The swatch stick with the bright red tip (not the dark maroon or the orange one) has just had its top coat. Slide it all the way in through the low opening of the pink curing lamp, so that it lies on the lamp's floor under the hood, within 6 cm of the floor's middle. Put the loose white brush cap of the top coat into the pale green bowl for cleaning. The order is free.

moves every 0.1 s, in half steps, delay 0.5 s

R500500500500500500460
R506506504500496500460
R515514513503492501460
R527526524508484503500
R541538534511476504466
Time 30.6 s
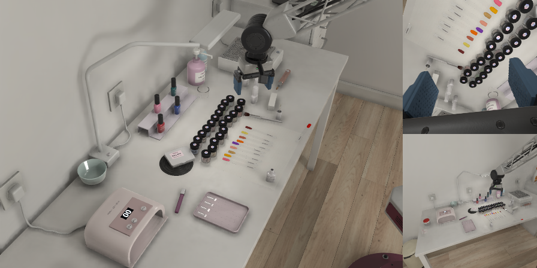C542 R545713545500600500405500469094e672579505

R550548540512468506500
R556554546512466507500
R559558549512464507500
R562558550512464507500
R566560553512464510500
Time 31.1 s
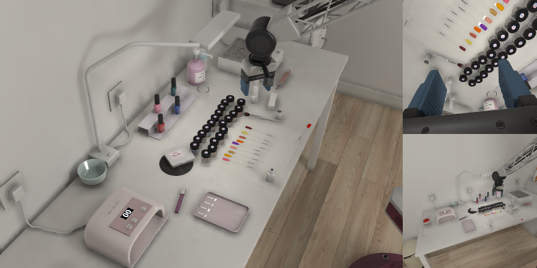C542 R549717548499600503408500461063e673579506

R566562555512466510500
R569564555509468509500
R572568556506472508500
R568562554505482506500
R564558549
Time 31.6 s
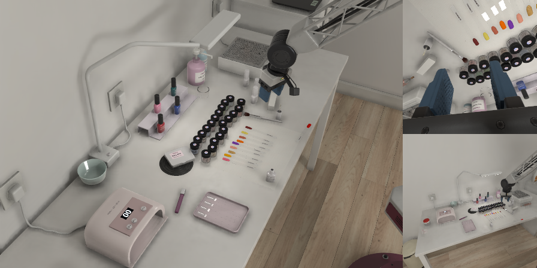C542 R564732561490599512425500434050e678580508

R550544540503498501500
R535532527
R518516514
hold
R501500502
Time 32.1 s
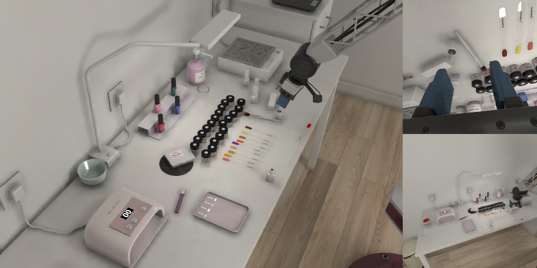C542 R582748575479597514443500418050e681582514

hold
R500500500
R498504501500500500490
R490514507
R482526513
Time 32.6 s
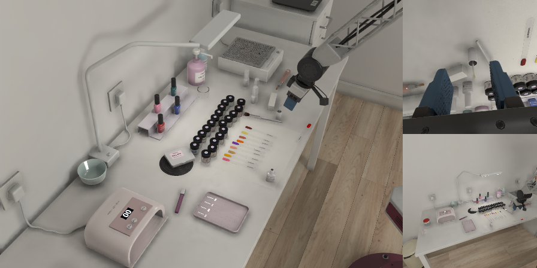C542 R589754580479597515443500418050e680584519

R472542520
R467552523
R470556521
R478552515
R486544509
R492532506
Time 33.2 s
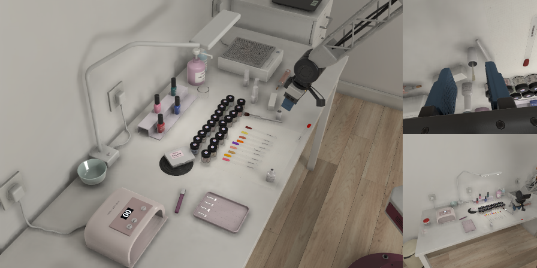C542 R585759583479597515443500418040e675587523

R497518504
hold
hold
R500500500500500500473
hold
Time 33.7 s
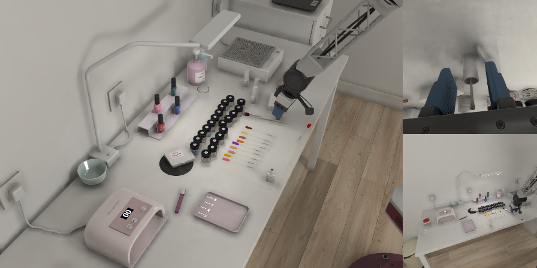C542 R580772587479597515443500418040e664594530

hold
hold
hold
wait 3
R500496500500500500492
R500480500
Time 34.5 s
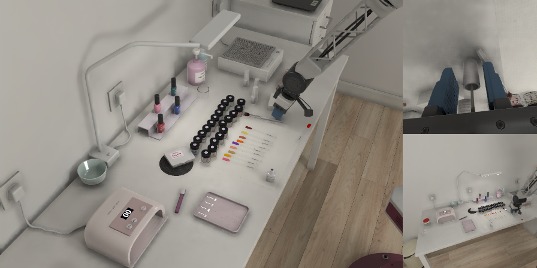C542 R580772587479597515443500418028e663594530

R500462500
R500442500
R500434500
R500442500
R500460500
R500482500
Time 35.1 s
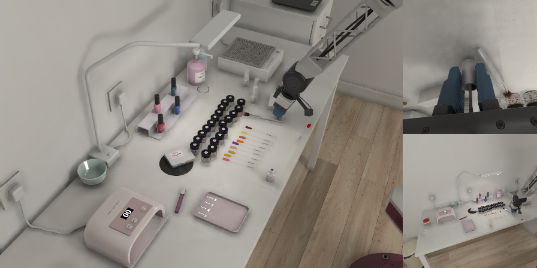C542 R580771587479597515443500418019e664594530

hold
hold
R486500489
R470498475
R449498458
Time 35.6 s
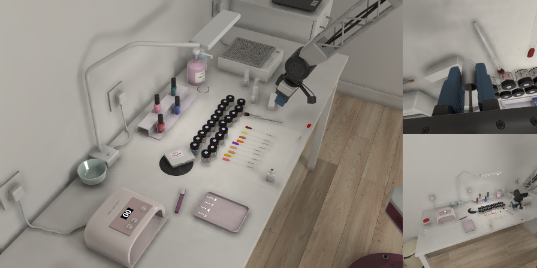C542 R580757587479597515443500418019e673587524

R432498446500498500500
R420496436
R413496431498496501500
R410496428
R410496428
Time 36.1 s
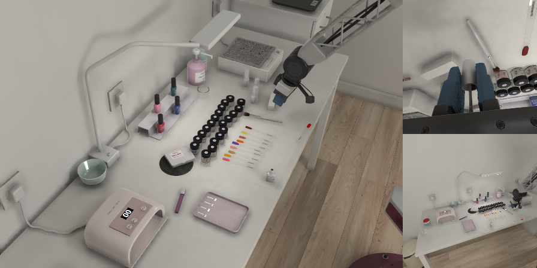C542 R577756584479597515443500418019e672587523

R411496427500498500500
R410496428500496500500
R410498428
R411496427
R411496427499498503500
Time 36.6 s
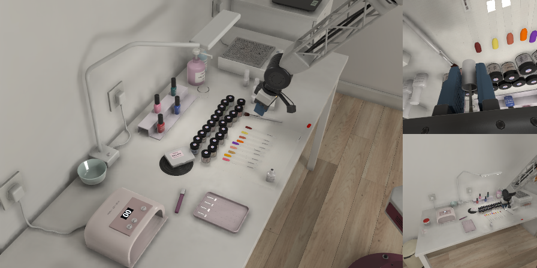C542 R554755566479597514445500417019e659591516

R411496430499496503500
R411498430500496500500
R410496428
R410496428500498500500
R409496431
